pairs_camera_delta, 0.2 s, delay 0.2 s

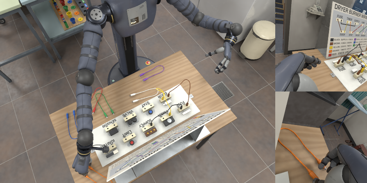R -248 387 1053, 0 45 89, -28 86 -43, 11, tips 14 28 125, 15 65 125, 6 43 74, -10 40 66, -22 39 59. L 421 -164 1183, -74 52 43, -27 -81 53, 96, tips 15 12 123, 21 -106 124, 4 -106 125, -13 -107 122, -28 -104 102. Camera 1131, -4 -46 -89

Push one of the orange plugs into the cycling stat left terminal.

R: position x=+2 y=+2 z=+8 grip=+1 thumb thumb_x=+0 thumb_y=+0 thumb_z=+0 index index_x=+0 index_y=+0 index_z=+0 middle middle_x=+0 middle_y=+0 middle_z=+0 ring ring_x=+0 ring_y=+0 ring_z=+0 little little_x=+0 little_y=+1 little_z=+0
